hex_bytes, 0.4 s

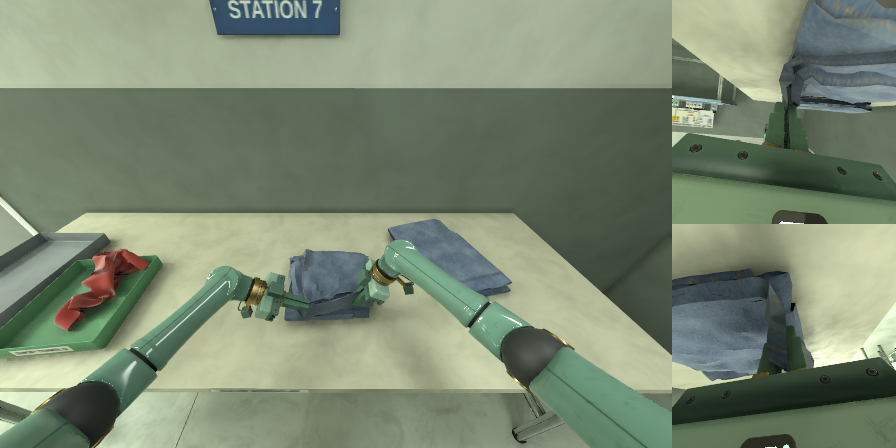R 61 578 392, -47 88 0, 0 0 -100, 7. L -89 556 361, 86 51 5, -1 -10 100, 3. Base. Head 0 37. Camera 1450, 0 60 80, 100 0 0

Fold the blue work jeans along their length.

800800800800800800F4982572980F7258B5926FE0800800800800800
